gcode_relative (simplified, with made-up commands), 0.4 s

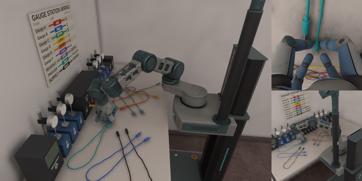R 546 147 884, -3 -37 -93, 64 -72 27, 31, tips 0 -25 157, 24 0 157, 0 26 157, -26 0 157. Base. Camera 287 956 1566, 11 -85 -52, -99 -13 0

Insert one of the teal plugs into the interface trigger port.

G91 G1 X0.4 Y-0.6 Z10.3 A-0.3 B0.0 C0.0 S38.8
M100 (thumb) 0.0 -2.2 0.6
M100 (index) 1.2 0.0 0.2
